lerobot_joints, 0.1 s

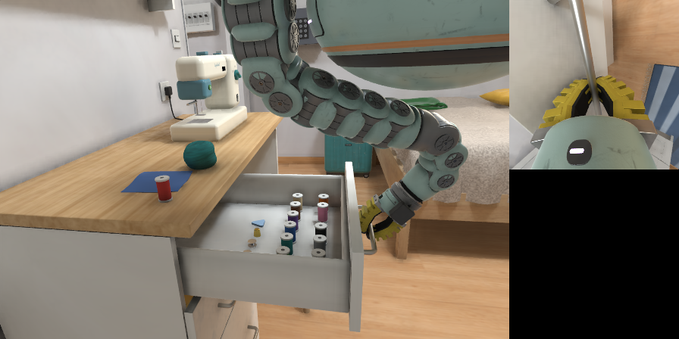R joints 102 9 30 5 68 -38 -68, 59 -145 624, 66 0 -75, -75 0 -66, 1. Torso joints 494. Camera 129 534 1002, 24 -91 -33, -97 -23 -7
{"j1.pos": 102.2, "j2.pos": 9.0, "j3.pos": 29.6, "j4.pos": 5.0, "j5.pos": 67.6, "j6.pos": -37.6, "j7.pos": -68.4, "grip.pos": 2, "t1.pos": 493.6}

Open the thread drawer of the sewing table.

{"j1.pos": 104.6, "j2.pos": 10.1, "j3.pos": 29.3, "j4.pos": 4.9, "j5.pos": 63.3, "j6.pos": -37.7, "j7.pos": -69.9, "grip.pos": 0, "t1.pos": 494.0}
